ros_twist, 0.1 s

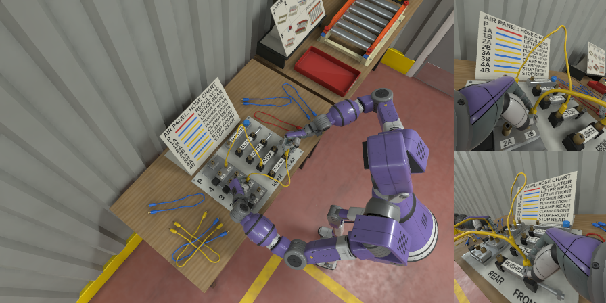R 486 -149 908, 3 71 -70, 100 1 5, 4, tips 17 32 124, 19 57 126, 7 45 63, -10 43 56. L 612 66 909, -27 -73 -63, -93 37 -3, 3, tips 17 -34 124, 16 -59 126, 7 -45 63, -10 -43 56. Base. Camera 451 587 2370, 19 -38 -90, -92 -40 -2

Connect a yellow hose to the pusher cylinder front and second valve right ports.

right_twist: {linear: {x: 0.002, y: 0.003, z: 0.007}, angular: {x: 0.00, y: 0.00, z: 0.00}}
right_gripper: {position: 0.005}
right_thumb: {thumb_x: -0.001, thumb_y: -0.010, thumb_z: 0.000}
right_index: {index_x: 0.001, index_y: 0.011, index_z: 0.002}
right_middle: {middle_x: 0.000, middle_y: 0.000, middle_z: 0.000}
right_ring: {ring_x: 0.000, ring_y: 0.000, ring_z: 0.000}
left_twist: {linear: {x: -0.001, y: 0.000, z: 0.008}, angular: {x: 0.00, y: 0.00, z: 0.00}}
left_gripper: {position: 0.004}
left_thumb: {thumb_x: 0.003, thumb_y: 0.010, thumb_z: 0.000}
left_index: {index_x: 0.000, index_y: 0.000, index_z: 0.000}
left_middle: {middle_x: 0.000, middle_y: 0.000, middle_z: 0.000}
left_ring: {ring_x: 0.000, ring_y: 0.000, ring_z: 0.000}
cmd_vel: {linear: {x: 0.000, y: 0.000}, angular: {z: 0.00}}
